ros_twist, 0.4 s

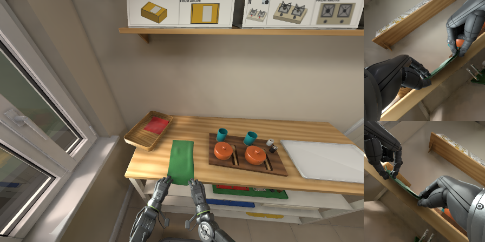R 391 -24 866, 78 25 -57, 54 18 82, 0, tips 13 32 106, 21 43 106, 6 46 107, -8 34 56, -18 33 50. L 392 85 864, 78 -26 -58, -55 18 -82, 5, tips 13 -31 105, 21 -45 106, 6 -51 106, -8 -34 55, -18 -32 50. Base. Head 4 42. Camera 133 6 1529, 74 5 -67, 7 -100 0

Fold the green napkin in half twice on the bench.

right_twist: {linear: {x: 0.001, y: -0.001, z: 0.002}, angular: {x: 0.00, y: 0.00, z: 0.00}}
right_gripper: {position: 0.000}
right_thumb: {thumb_x: 0.004, thumb_y: 0.045, thumb_z: -0.017}
right_index: {index_x: -0.009, index_y: -0.020, index_z: -0.009}
right_middle: {middle_x: -0.004, middle_y: -0.022, middle_z: -0.013}
right_ring: {ring_x: 0.000, ring_y: 0.000, ring_z: -0.008}
right_little: {little_x: 0.000, little_y: 0.000, little_z: -0.005}
left_twist: {linear: {x: -0.001, y: 0.000, z: 0.000}, angular: {x: 0.00, y: 0.00, z: 0.00}}
left_gripper: {position: 0.000}
left_thumb: {thumb_x: -0.002, thumb_y: -0.009, thumb_z: 0.001}
left_index: {index_x: -0.002, index_y: -0.008, index_z: 0.001}
left_middle: {middle_x: -0.002, middle_y: 0.017, middle_z: 0.001}
left_ring: {ring_x: 0.000, ring_y: 0.000, ring_z: 0.000}
left_little: {little_x: 0.000, little_y: 0.000, little_z: 0.000}
cmd_vel: {linear: {x: 0.000, y: 0.000}, angular: {z: 0.000}}
head: {pan: 0.00, tilt: 0.00}
